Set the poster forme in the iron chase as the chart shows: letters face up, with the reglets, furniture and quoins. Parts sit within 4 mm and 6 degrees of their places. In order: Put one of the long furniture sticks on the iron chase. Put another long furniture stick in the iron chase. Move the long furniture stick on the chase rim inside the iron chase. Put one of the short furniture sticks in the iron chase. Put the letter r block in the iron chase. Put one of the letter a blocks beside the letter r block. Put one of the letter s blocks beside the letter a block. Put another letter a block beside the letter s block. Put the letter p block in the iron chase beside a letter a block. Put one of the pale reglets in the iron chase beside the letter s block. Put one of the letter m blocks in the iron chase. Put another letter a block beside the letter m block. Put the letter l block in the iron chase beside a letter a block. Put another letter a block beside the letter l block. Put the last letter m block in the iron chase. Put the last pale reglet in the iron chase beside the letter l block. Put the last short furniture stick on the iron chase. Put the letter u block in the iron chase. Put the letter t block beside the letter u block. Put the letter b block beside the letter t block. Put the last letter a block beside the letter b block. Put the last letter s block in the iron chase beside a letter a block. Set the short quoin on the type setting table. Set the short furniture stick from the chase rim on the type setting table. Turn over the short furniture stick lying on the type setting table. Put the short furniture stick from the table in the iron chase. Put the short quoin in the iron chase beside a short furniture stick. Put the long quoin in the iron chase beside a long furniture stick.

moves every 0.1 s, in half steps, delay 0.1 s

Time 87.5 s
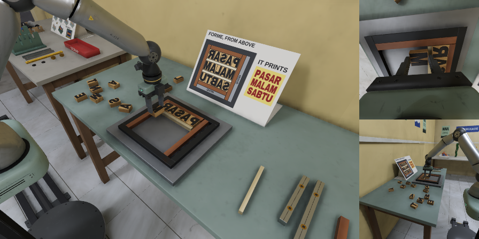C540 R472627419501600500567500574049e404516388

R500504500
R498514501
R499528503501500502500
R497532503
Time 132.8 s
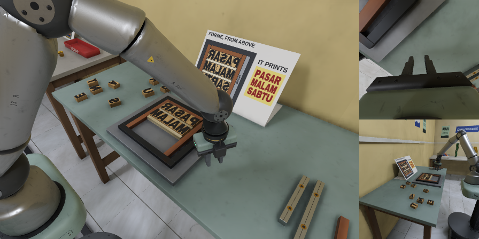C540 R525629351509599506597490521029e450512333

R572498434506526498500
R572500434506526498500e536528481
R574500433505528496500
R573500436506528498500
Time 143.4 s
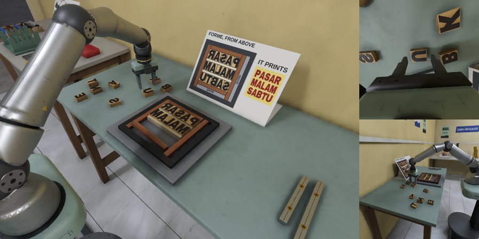C540 R457633471499600500586501552062e430539392

R503532497
R501522497
R499512498
R499506498
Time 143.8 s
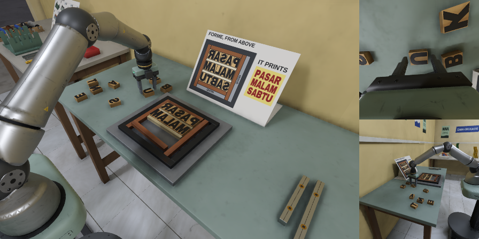C540 R457639470500600500585501553062e431541393

hold
hold
R500500500500500500476
hold
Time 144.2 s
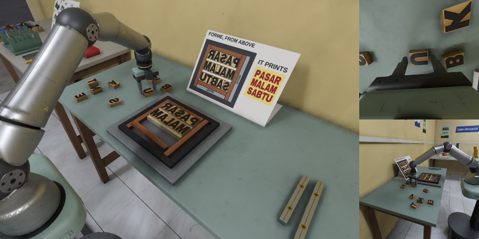C540 R457640470500600500585500553061e431541393

hold
hold
R500496500
R500480500
R502460499
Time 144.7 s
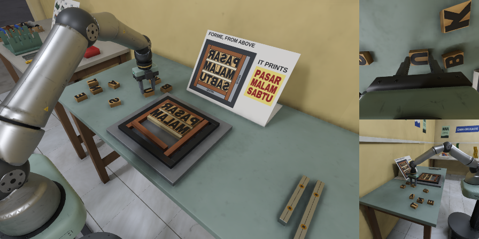C540 R457639470500600500585501553049e431541393

R504448488500498500500
R503446471500494500500
R504452440500492500500
R504464414500490500500
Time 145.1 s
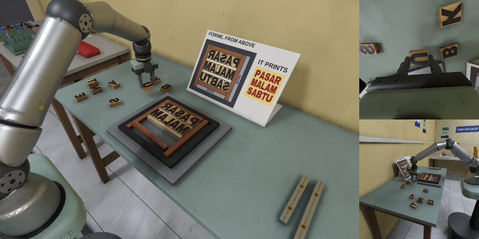C540 R458628465500600500583500556049e430534389

R505478401499488503500
R507490396498488501500e492440434
R508498393498488501500e489446437
R508500393498488501500
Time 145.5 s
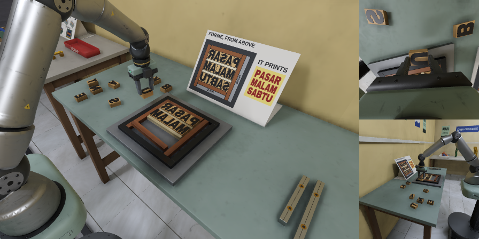C540 R459624443500600500578500563049e429519374

R510502397500488500500
R509500399500488500500
R507500406498488501500
R507504417498490501500
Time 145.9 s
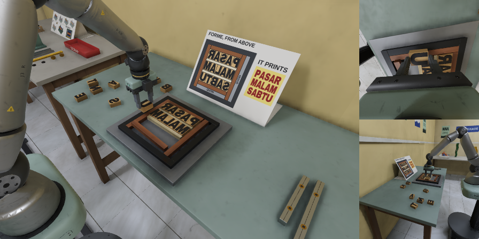C540 R461624420500600500571500570049e427509359

R503512438500492500500
R500518459
R501512480498498501500
hold
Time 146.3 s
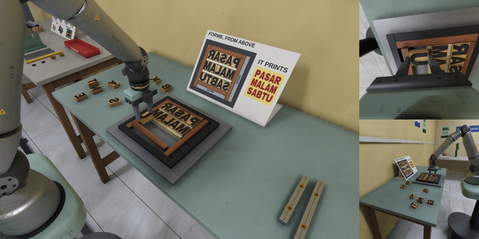C540 R462627407499600500568500573049e427506352

R500500500
hold
R500502500
R498516501
R499530503501498497500
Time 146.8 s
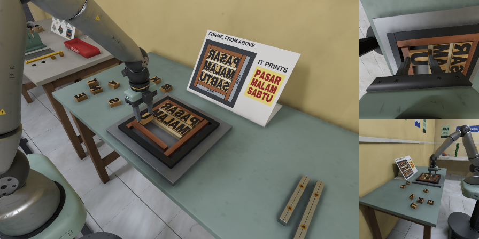C540 R462627407499600500568501574049e427506352

R497534503
R493528503500500500500
R493526503
R493526503501502497514
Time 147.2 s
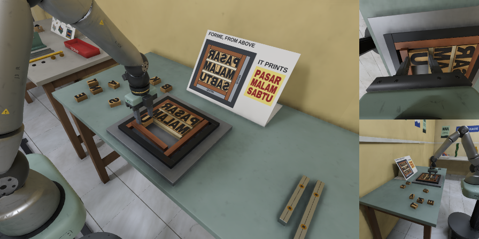C540 R462631407499600499567501574049e429507355

R493524503503502497504
hold
hold
R500522506
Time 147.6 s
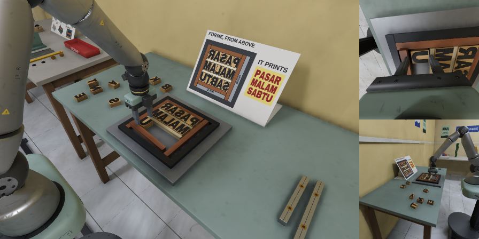C540 R461631407498600498567503574053e429508355

R500504504
R497486508
R481480523
R462482539503504497500
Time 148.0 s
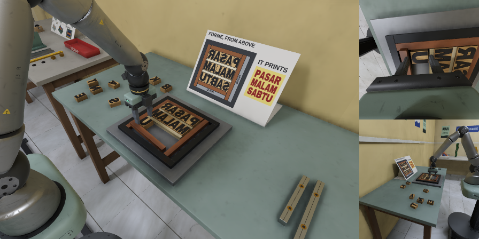C540 R461630408499600499567502574053e428507354

R446492559502506499500
R436496571500506500509
R432500577500506500500
R432502576500506500500
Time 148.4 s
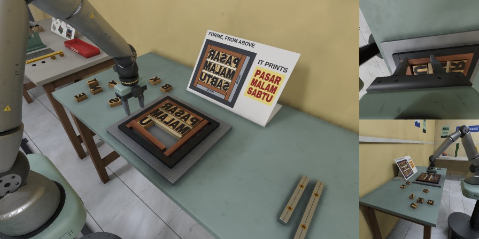C540 R449628420500600500570500572062e423508359

R433502573500506500500
R433500573500506500500
R433500573501506502500
R434502572501504502500
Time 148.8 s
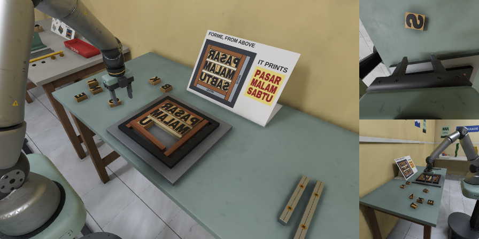C540 R434628437500600499573501568062e419512369

R436502571502504499500
R434500570502506499500
R432498571500506500500
R433500573500506500500
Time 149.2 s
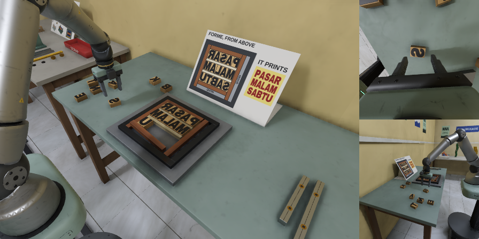C540 R419628453500600500576500565062e413518379

R433500573500506500500e462538546
R433498573501506502500
R433500573
R433500573502504499500
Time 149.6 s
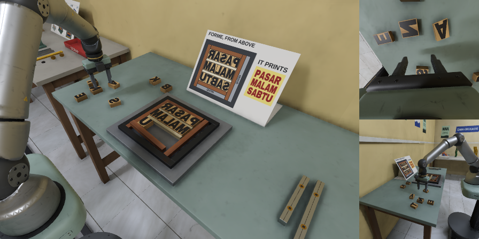C540 R403628469499600499579501561062e405526389

R433502573502506499500
R436504571500506500500
R443510567500506500500
R448514558
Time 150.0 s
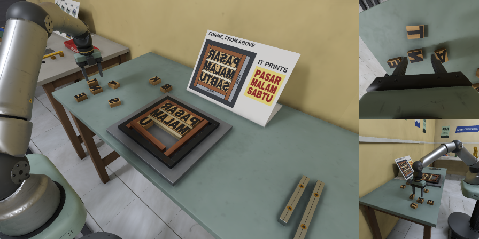C540 R388628485499600499581501558062e397540400

R464520543502504499500
R476522527
R487514512
hold
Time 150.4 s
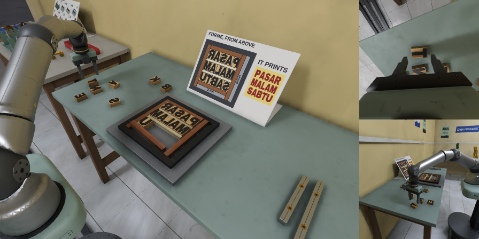C540 R379632495500600499583500556062e391555407

hold
hold
R503516503501502502500
R505530502
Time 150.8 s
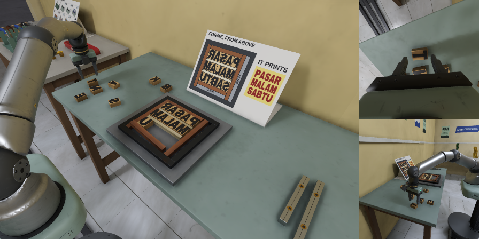C540 R379632495500600500583500556062e391555407

R504532500
R502524499
R500514500
R500506500
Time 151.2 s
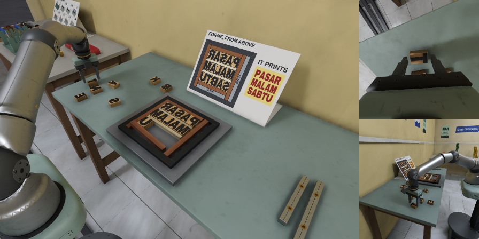C540 R380639495499600500583501555062e392558408

hold
hold
R500500500500500500476
hold
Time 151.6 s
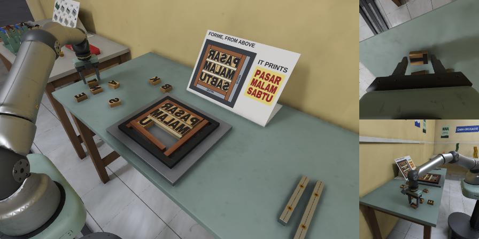C540 R380639495499600500583501555062e392558408

hold
hold
R500496500
R500480500
R504462498
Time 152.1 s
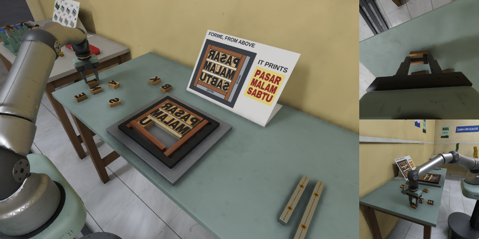C540 R380639495499600500583501555049e392558408

R511450489
R521446476500498500500
R540454455500496500500
R557466438500496500500
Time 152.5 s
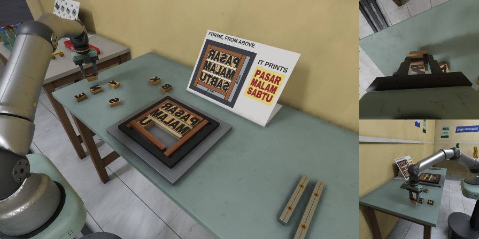C540 R382629493499600500583501556049e394550405

R566480428498494501500
R566490423497494499500
R568496424497494499500
R569496426500494500500
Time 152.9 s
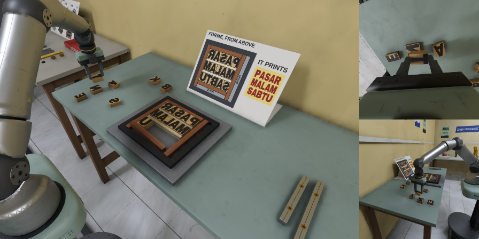C540 R396624478499600500581500559049e402531394

R570498428500496500500
R569500426498496501500
R568502424498494501500
R568500424499494498500
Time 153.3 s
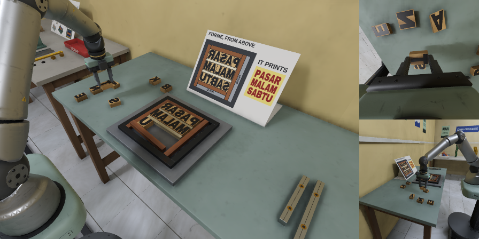C540 R412624461499600500578501562049e410520382

R567500427499494498500
R568502429500494500500
R568500429500496500500e517476456
R567500427500496500500
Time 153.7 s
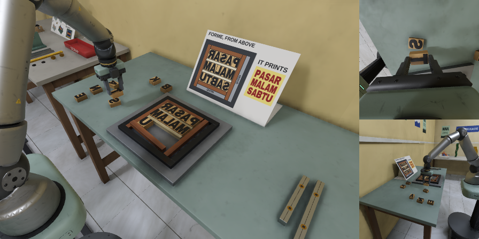C540 R428624445499600500575500566049e416513371

R570502428498494501500
R574502427498494501500
R569502426500494500500
R566502428499494498500
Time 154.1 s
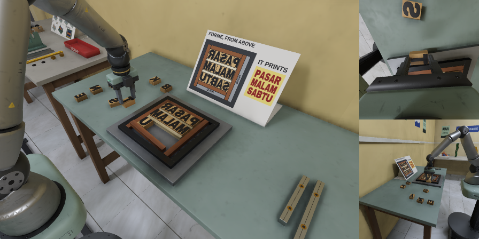C540 R444625428499600500572501569049e421509362

R567500427499496498500
R567496427500496500500
R561500432500494500500
R553508444
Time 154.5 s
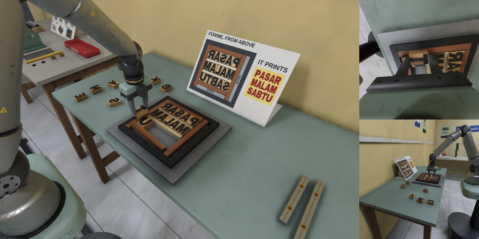C540 R459624412499600500570500572049e425506353

R539514458498498501500
R527518470498498501500
R514512486
hold
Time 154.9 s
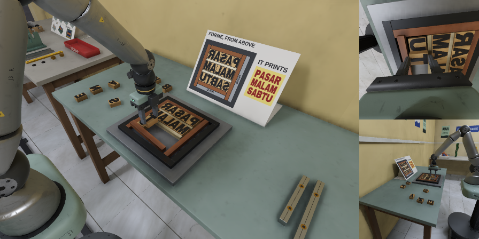C540 R468627402499600500568501574049e429506350

hold
hold
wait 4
R501512497
R503524497501500497500
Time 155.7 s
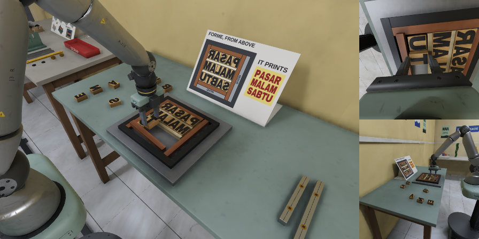C540 R468628402499600499568501574049e429506350

R502530499
R496528502
R493518505
R490518506
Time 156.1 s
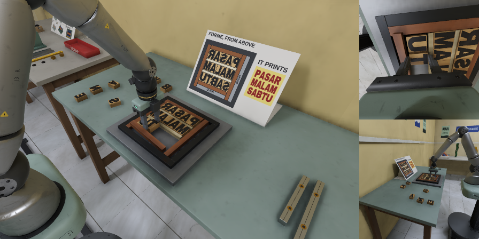C540 R469632401500600499567501574049e431508352

R489516509
R492516506504500498514
R495516504504500498504
hold
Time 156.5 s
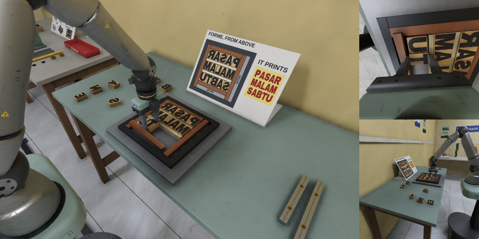C540 R468632402499600499567502574051e431508353

hold
R494510500
R498482501
R500464506
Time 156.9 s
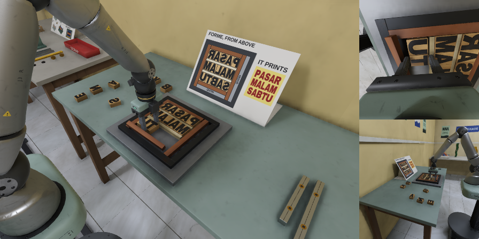C540 R467634402499600499567501574053e431508353

R506470530500502500500
R509484559
R513494583
R515496595500500500509
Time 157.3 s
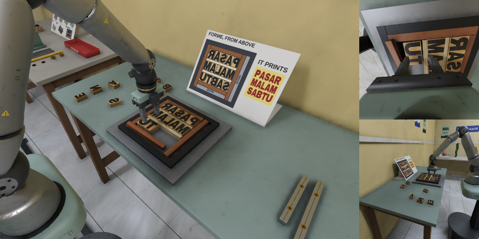C540 R468628409500600500568500574053e430508354

R517500601
R517500601e515544563
R517500601
R518502603
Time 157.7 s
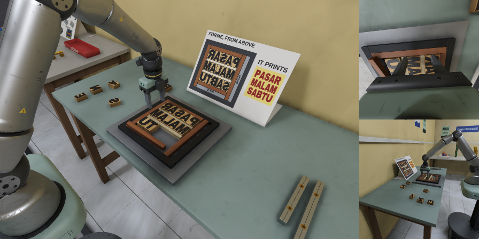C540 R472627431499600499568501574062e435517367

R519502605
R519502605
R517502605
R516504603
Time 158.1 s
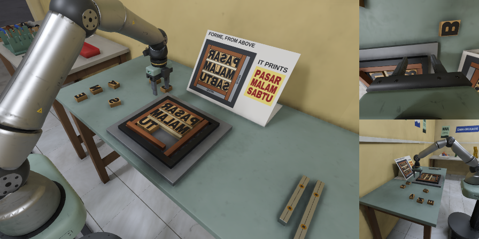C540 R476628455499600499568501574062e438531382

R514508593
R515512580
R512518556
R507524534
